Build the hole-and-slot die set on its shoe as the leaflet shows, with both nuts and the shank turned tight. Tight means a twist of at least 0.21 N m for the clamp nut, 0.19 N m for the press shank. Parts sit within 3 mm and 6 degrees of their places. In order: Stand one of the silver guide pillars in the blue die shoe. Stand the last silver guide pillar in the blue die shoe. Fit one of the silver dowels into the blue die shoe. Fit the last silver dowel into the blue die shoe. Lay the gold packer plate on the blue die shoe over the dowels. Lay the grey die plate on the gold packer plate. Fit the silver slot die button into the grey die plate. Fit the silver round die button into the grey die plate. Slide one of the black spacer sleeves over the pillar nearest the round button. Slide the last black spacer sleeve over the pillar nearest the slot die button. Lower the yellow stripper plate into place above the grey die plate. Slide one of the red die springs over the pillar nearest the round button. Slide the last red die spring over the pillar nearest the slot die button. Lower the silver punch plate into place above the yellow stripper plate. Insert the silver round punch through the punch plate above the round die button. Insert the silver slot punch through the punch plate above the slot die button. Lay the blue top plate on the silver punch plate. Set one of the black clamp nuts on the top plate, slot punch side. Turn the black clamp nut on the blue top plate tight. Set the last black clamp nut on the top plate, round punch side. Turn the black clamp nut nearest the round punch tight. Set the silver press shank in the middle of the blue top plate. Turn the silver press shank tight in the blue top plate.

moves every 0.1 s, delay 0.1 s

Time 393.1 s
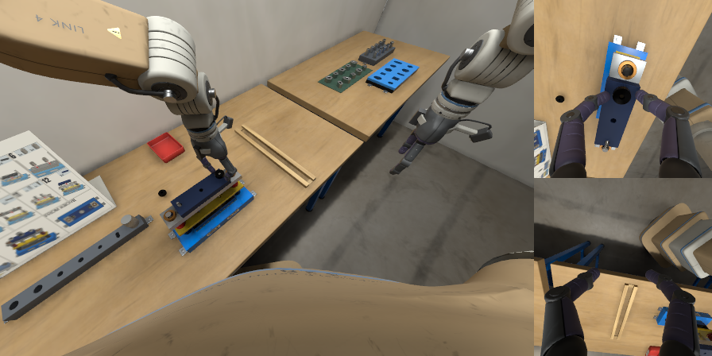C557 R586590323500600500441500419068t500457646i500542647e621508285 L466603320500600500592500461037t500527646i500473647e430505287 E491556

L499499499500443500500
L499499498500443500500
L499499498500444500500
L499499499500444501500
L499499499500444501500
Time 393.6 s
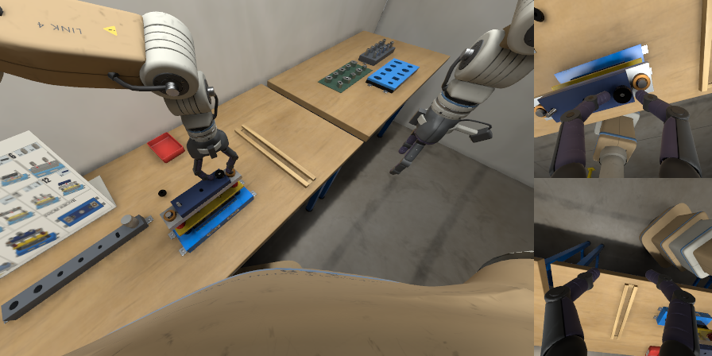C557 R586590323500600500441500419068t500457646i500542647e621508285 L466603320500600500582500557037t500526646i500473647e426511289 E491556

L500499498500444500500e500509503
L499499498500444500500e501503501
L499499498500444500500e503500500
L499499498500443500500e503500500
L499499498500443500500e503499500
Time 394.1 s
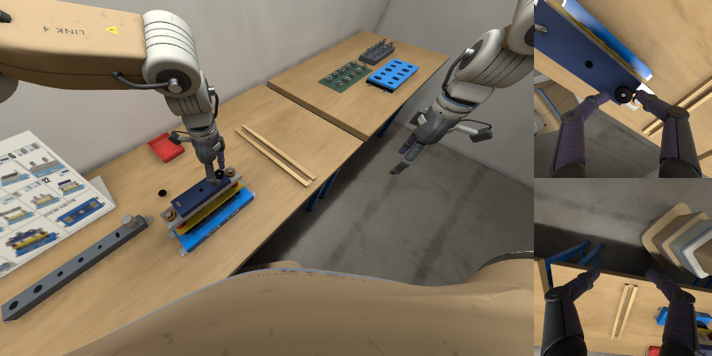C557 R586590323500600500441500419068t500457646i500542647e621508285 L466603320500600500496500600037t500527646i500473647e425513290 E491556

L499499499500444500500
L499499499500444500500e502502501
L499499499500443500500e502502501
L499498498500443500500e503499500
L499499498500443500500e502500500
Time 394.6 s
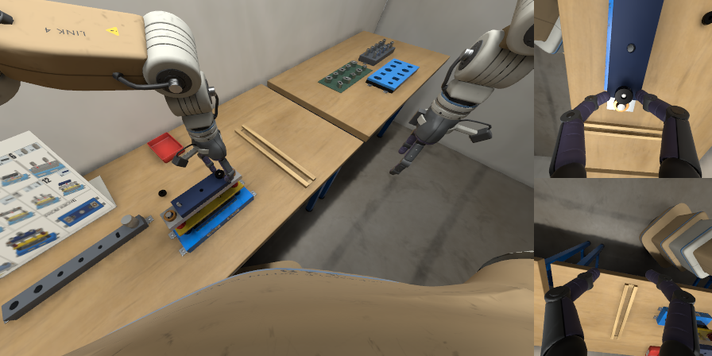C557 R586591323500600500441500419068t500457646i500542647e621508285 L466603321500600500413500549037t500526646i500473647e425514290 E491556

L499499499500444500500e502500500
L499499499500444500500e502503501
L499499498500444500500e501503501
L499499498500443500500e502500500
L499498498500444500500
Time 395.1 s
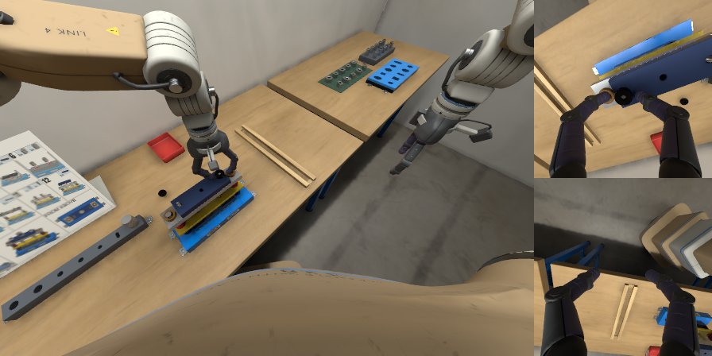C557 R586590323500600500441500419068t500457646i500542647e621508285 L466603320500600500412500452037t500527646i500473647e425514290 E491556

L499498498500443500500e501500500
L499499499501443500500
L499499499501457500500e501503501
L499499498500476500500
hold
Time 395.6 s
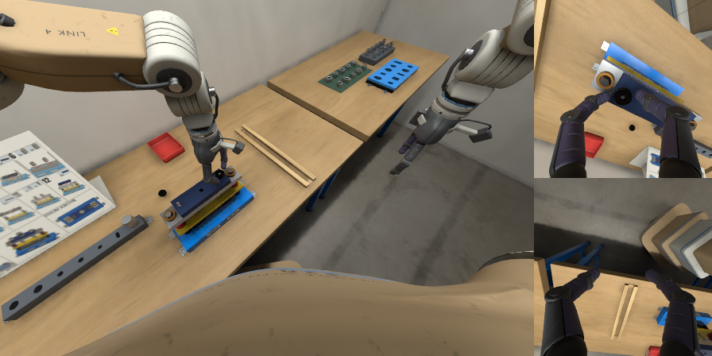C557 R586590323500600500441500419068t500457646i500542647e621508285 L466603320500600500483500401037t500527646i500473647e424515290 E491556

hold
hold
Lt500494500i500511500
hold
Lt500494500i500505500
Li500502499
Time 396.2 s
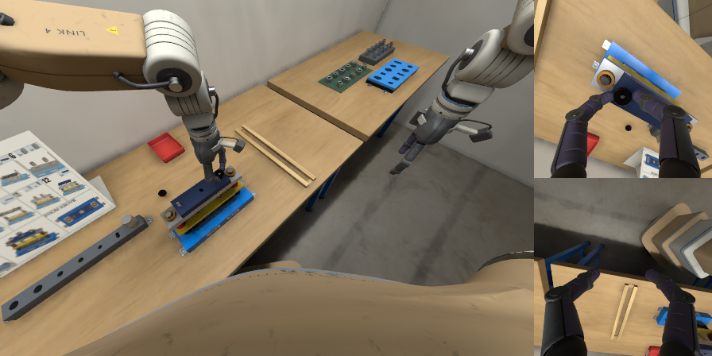C557 R586590323500600500441500419068t500457646i500542647e621508285 L466603320500600500484500401025t500521646i500480647e425515290 E491556

Lt500495498i500509497
L498499498t500490496i500518493
Lt500485493i500526489
hold
Lt500485494
Li500525489
L499498498500512500500
L499499498500533500500
L499499498500550500500
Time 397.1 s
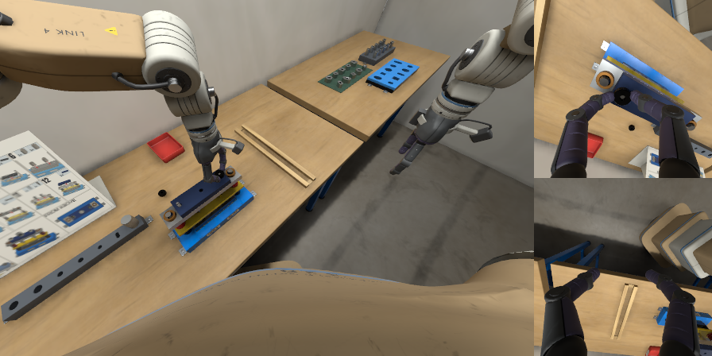C557 R586590323500600500441500419068t500457646i500542647e621508285 L466603320500600500472500404021t500518645i500481646e424515290 E491556

L499498498500556500500e506489497
L499498498500558500500
L499499499500558500500
L499499499500557500500e508489496
L500498499500556500500
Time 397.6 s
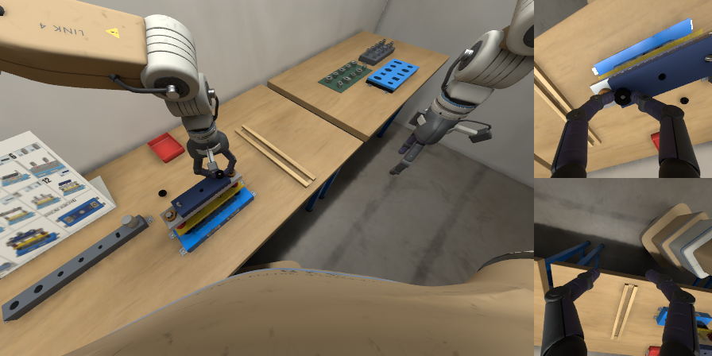C557 R586591323500600500441500419068t500457646i500542647e621508285 L466603320500600500404500471021t500519645i500481646e426510289 E491556

L500498499500556500500
L500499499500556499500
L500499499500556499500
L500498499500557500500
L500499498500557500500e505498499
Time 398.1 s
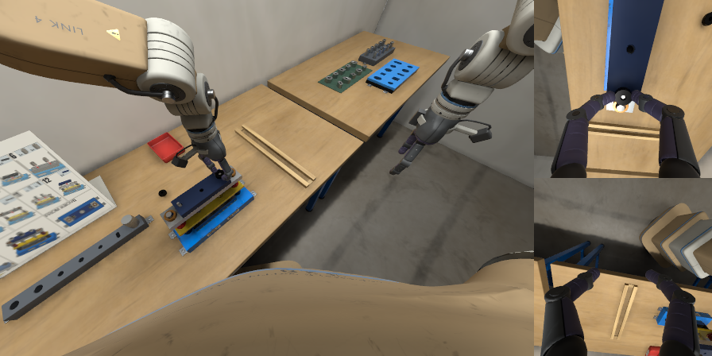C557 R586591323500600500441500419068t500457646i500542647e622508285 L466603320500600500424500565021t500519646i500482646e429505287 E491556

L500499498500558500500
L500499498500558499500e501502501
L501499498500557500500e500504502
L501499498500556500500
L501499498500557500500e502501500
